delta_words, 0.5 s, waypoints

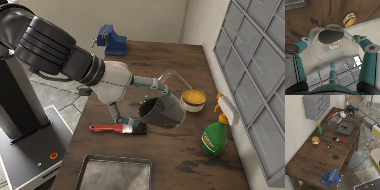R 17 328 329, 67 70 25, 39 -61 69, 110, tips 0 -62 147, 55 33 147, -54 32 147. Camera 604, 3 69 72, 100 -4 0

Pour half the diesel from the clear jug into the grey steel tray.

R right 1 up 26 near 73 tipaway 3 tipright 7 close 15t500526498i461478495m538480494
